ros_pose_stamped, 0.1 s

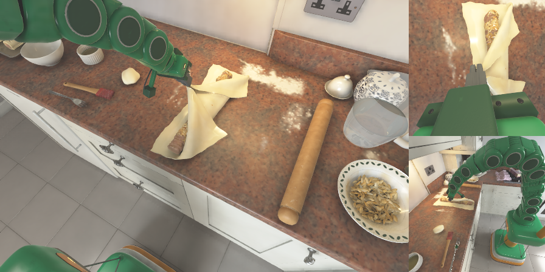R 745 9 1010, 48 -13 -87, 6 -98 18, 2. Camera 336 -289 1481, 46 28 -84, 48 -88 -3
pose: {position: {x: 0.7451, y: 0.0094, z: 1.0101}, orientation: {x: 0.964, y: 0.052, z: 0.247, w: 0.080}}
gripper: {position: 0.0016}

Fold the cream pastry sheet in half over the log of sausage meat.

pose: {position: {x: 0.7445, y: 0.0197, z: 0.9738}, orientation: {x: 0.964, y: 0.056, z: 0.244, w: 0.093}}
gripper: {position: 0.0014}
